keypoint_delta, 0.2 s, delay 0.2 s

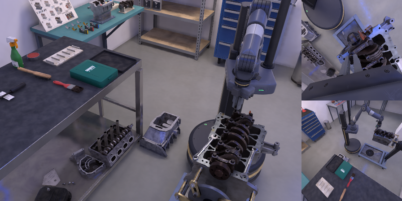R 413 832 1091, 0 100 0, 66 0 -75, 13. Base. Camera 1864, 1 60 80, 100 -2 0

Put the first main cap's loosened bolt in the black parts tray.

R500499499502500476498500527
